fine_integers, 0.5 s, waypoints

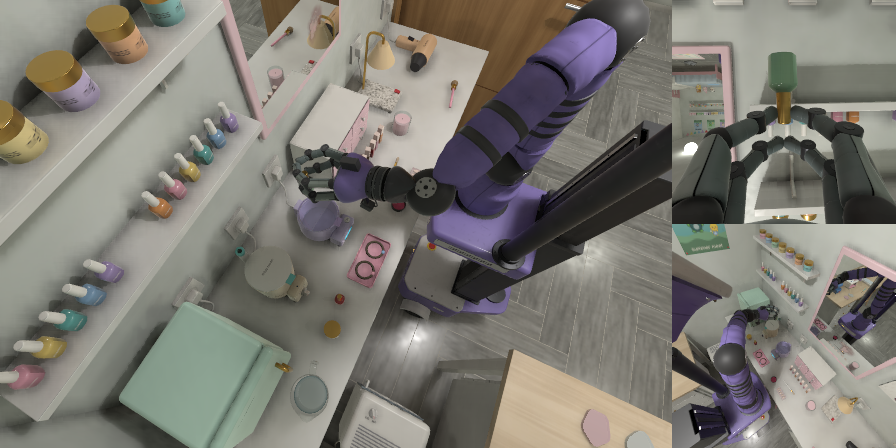R 457 333 477, 95 3 -32, -4 100 0, 11, tips 18 -13 146, 18 14 146, -18 6 144, -18 -7 144. Camera 239 618 1004, 19 -36 -91, -90 -44 -1
45721,33302,47723,-352,19000,214,1062,1835,-1278,14576,1842,1383,14584,-1842,649,14377,-1842,-745,14397

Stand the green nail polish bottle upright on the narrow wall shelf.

53867,48523,55175,-4147,18635,2971,0,1835,-791,14385,1842,614,14272,-1842,461,14302,-1842,-549,14274
